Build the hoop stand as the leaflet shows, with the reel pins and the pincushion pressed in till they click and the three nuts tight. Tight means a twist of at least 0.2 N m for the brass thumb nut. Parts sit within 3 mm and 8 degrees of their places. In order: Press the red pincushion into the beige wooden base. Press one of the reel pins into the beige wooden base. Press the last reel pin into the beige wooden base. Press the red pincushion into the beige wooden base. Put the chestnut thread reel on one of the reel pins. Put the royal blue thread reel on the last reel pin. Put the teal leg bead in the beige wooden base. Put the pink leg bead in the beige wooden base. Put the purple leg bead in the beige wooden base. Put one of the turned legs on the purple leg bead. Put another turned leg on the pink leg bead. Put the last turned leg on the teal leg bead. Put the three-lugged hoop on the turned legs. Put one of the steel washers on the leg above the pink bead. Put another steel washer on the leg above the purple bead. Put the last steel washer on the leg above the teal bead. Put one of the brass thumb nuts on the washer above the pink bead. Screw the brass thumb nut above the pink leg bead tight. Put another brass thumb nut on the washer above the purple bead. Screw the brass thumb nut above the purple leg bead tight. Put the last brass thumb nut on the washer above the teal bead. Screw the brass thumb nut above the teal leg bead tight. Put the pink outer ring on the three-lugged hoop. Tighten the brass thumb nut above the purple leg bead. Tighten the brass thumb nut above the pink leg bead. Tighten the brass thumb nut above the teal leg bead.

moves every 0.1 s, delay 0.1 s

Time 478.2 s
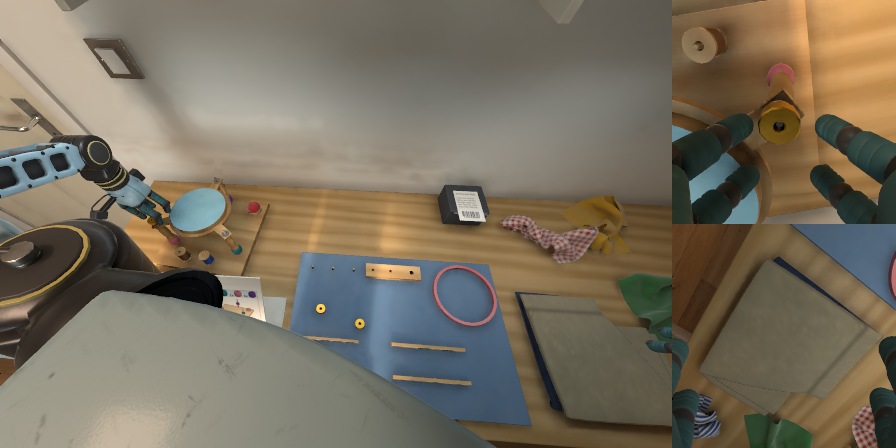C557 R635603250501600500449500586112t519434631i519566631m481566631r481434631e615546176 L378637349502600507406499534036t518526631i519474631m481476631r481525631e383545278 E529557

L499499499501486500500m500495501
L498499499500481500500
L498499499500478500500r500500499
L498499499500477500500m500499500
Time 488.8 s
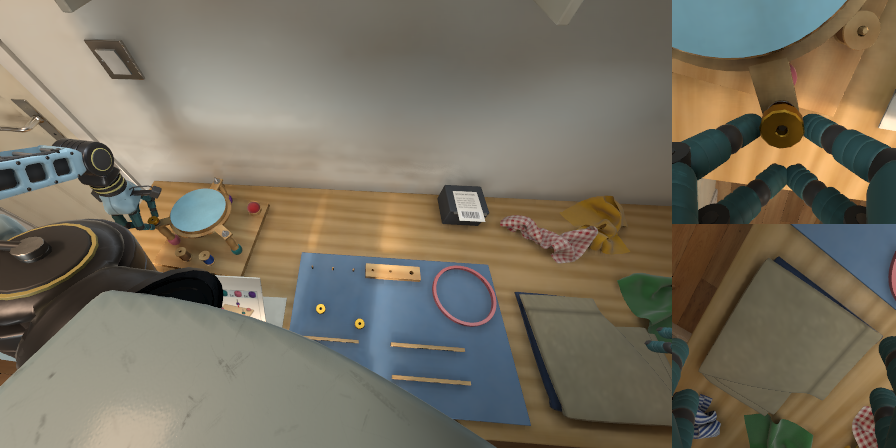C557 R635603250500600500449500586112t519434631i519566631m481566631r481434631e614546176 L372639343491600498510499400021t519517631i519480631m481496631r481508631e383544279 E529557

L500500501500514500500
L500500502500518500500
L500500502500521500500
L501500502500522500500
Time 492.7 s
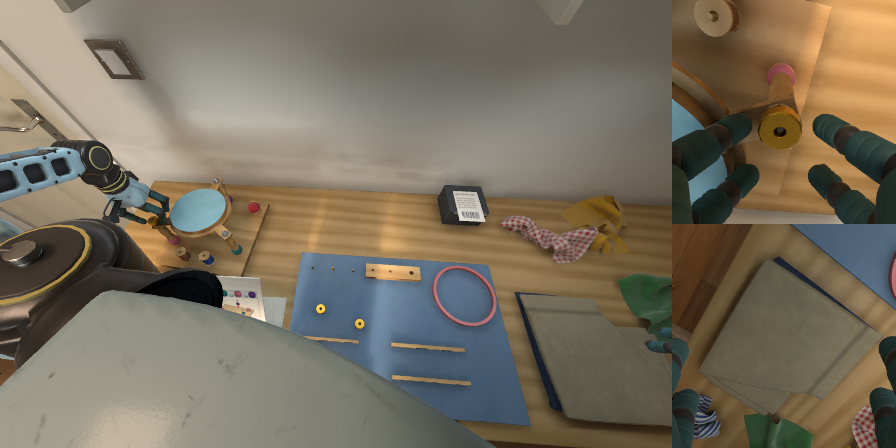C557 R635603250500600500449500586112t519434631i519566631m481566631r481434631e614546176 L376639349499600509400499499035t519525631i519473631m481476631r481524631e383545278 E529557

hold
L499500499501492500500t500501500m500499500r500501500
L499500500501482500500e499503499
L497499500500470500500
L496499499500462499500
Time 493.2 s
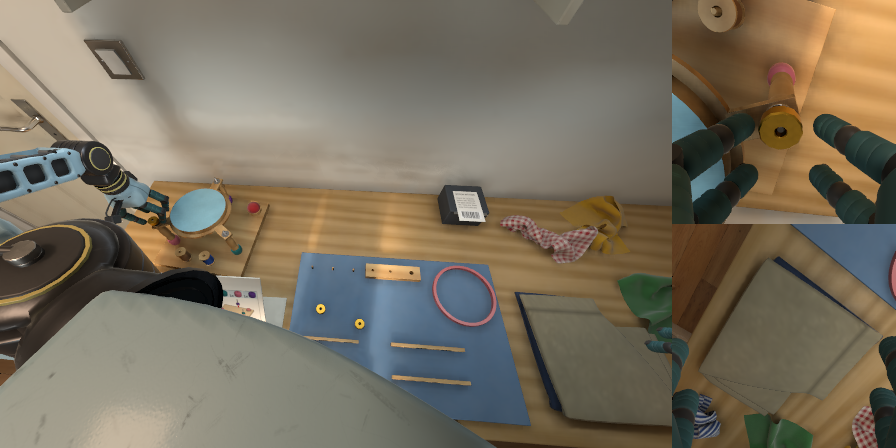C557 R635603250500600500449500586112t519434631i519566631m481566631r481434631e614546176 L375639349498600509401499490035t519526631i519475631m481475631r481525631e383545278 E529557

L495499497500457500500
L494500496500456500500
L494500494500455500500
L495499494500455500500
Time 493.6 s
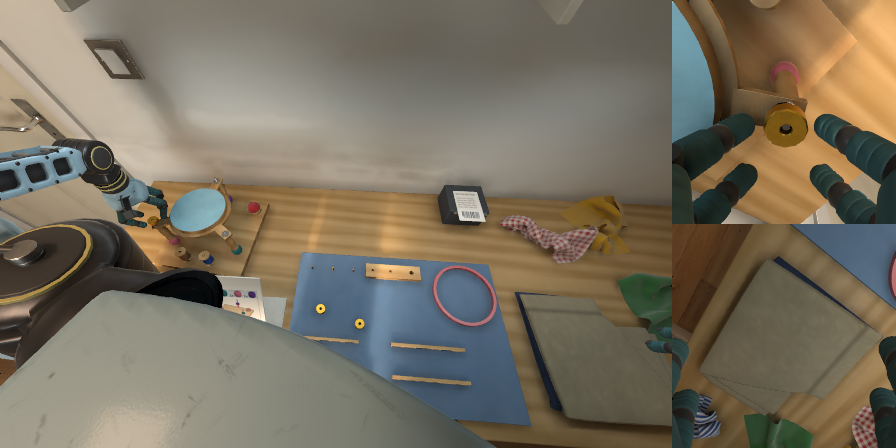C557 R635603250500600500449500586112t519434631i519566631m481566631r481434631e614546176 L374638348494600507418499443035t519526631i519475631m481475631r481525631e383545279 E529557

L496499493500455500500e500500499
L497499493500455500500e500501499
L497500493500455500500e500502500
L498500493500455500500
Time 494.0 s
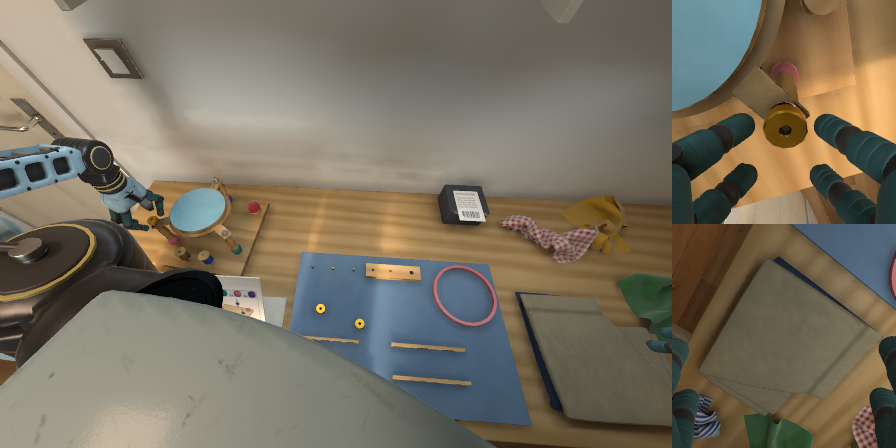C557 R635602250500600500449500586112t519434631i519566631m481566631r481434631e614546176 L372638346491600503461499408035t519526631i519475631m481475631r481525631e383544279 E529557

L499501492500456500500
L501500492500456500500
L503500492500455500500
L504499492500455500500
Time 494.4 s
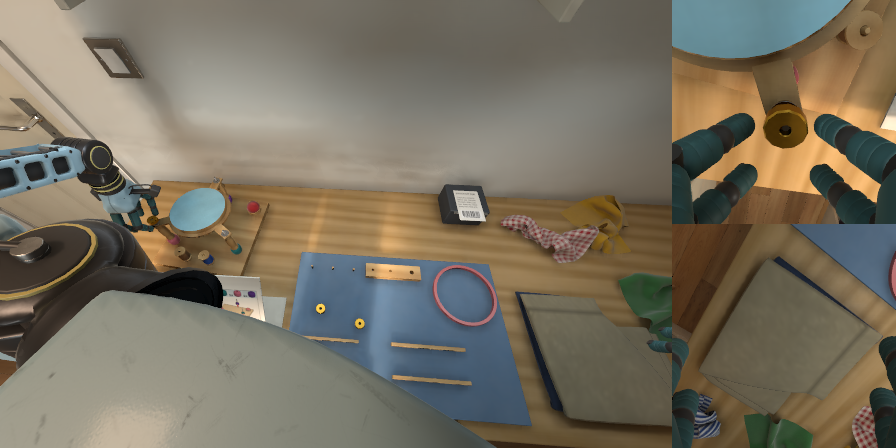C557 R635602250500600500449500586112t519434631i519566631m481566631r481434631e614546176 L372638343491600498516499401035t519526631i519475631m481475631r481525631e383544279 E529557

L504499492500455500500e499501498
L503499493500455500500
L504500494500455500500
L505500495500456500500
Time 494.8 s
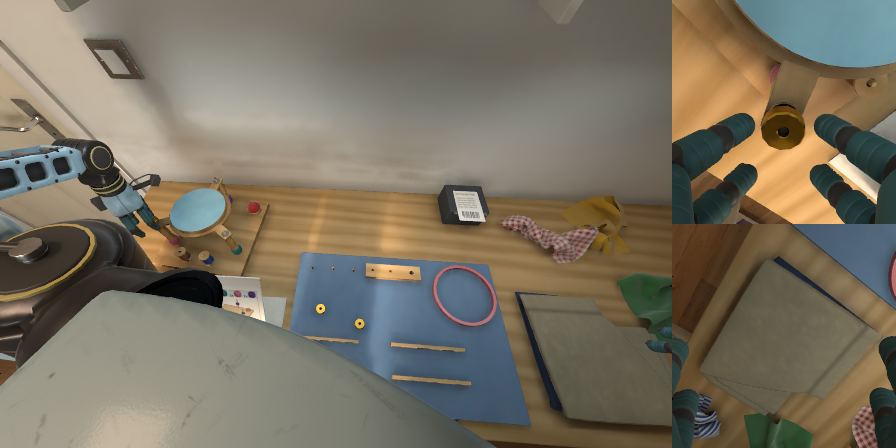C557 R635603250500600500449500586112t519434631i519566631m481566631r481434631e614546176 L374639340494600493567499425035t519526631i519475631m481475631r481525631e383544279 E529557

L506499496500456500500
L507498497500456500500
L507498498500455500500e500501498
L507499498500455500500e499502498
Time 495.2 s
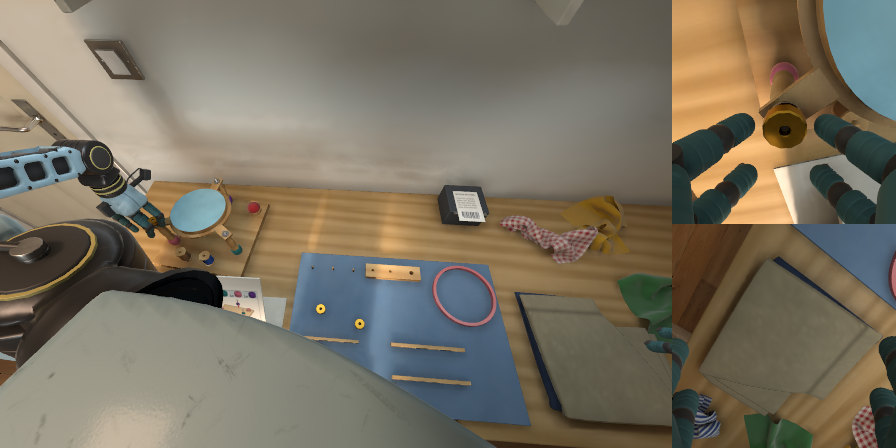C557 R635603250500600500449500586112t519434631i519566631m481566631r481434631e614546176 L377639339498600491596499472035t519526631i519475631m481475631r481525631e383544279 E529557

L507499499500455500500e500502498
L506499500500456500500
L505500501500462500500
L504499501500470500500
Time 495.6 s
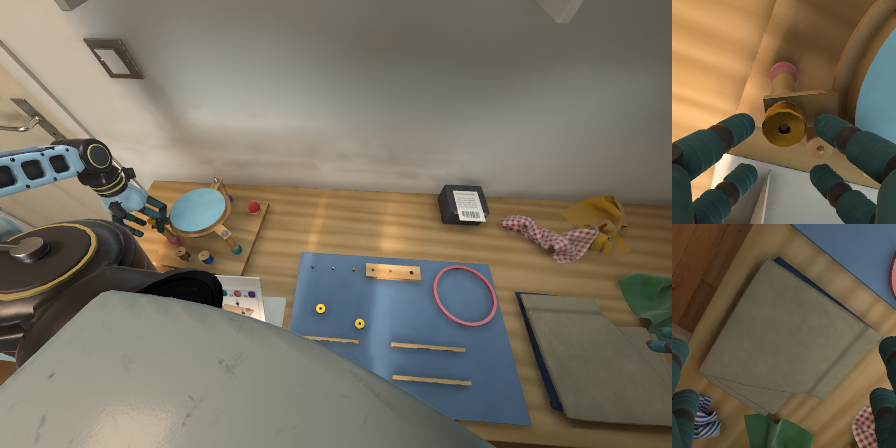C557 R635602250500600500449500586112t519434631i519566631m481566631r481434631e614546176 L379638340503600491596499528035t519526631i519475631m481475631r481525631e383543279 E529557

L503500500500482500500
hold
hold
hold
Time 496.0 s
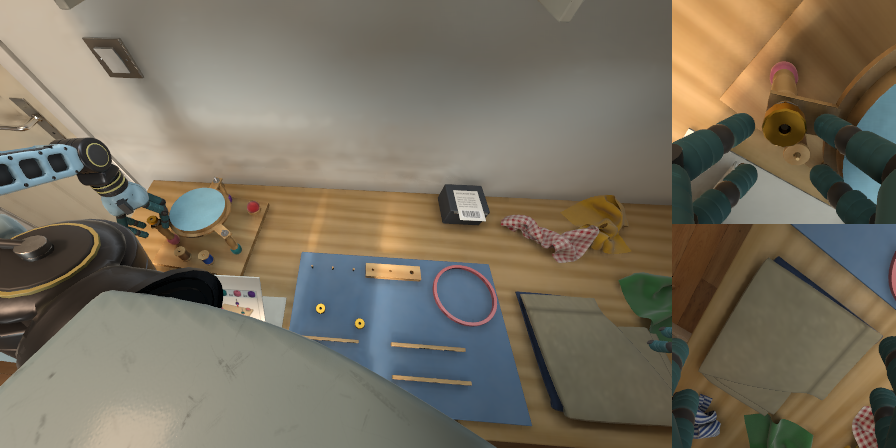C557 R635602250500600500449500586112t519434631i519566631m481566631r481434631e614546176 L381638340506600492585499553035t519526631i519475631m481475631r481525631e383543279 E529557

Lt500495500i500505500m500506500r500494500
hold
Lt500495500i500505500m500506500r500494500
Lt500495500i500505500m500506500r500494500
